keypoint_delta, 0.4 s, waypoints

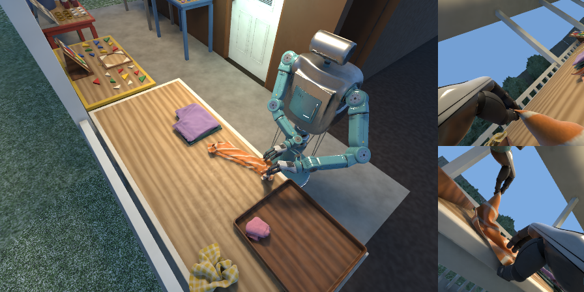R 357 1161 858, -65 70 -31, -63 -72 -30, 42, tips 15 19 125, 21 75 126, 4 76 125. L 307 1024 668, -71 70 -11, 69 72 10, 0, tips 12 -38 125, 21 -48 125, 9 -50 127. Base. Camera 1970, 3 77 64, 100 -4 0

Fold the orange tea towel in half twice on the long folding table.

R507499503488486495511513506t501510500i500489500m500491500 L500500500503503500497497500t506470486i497516493m496513493
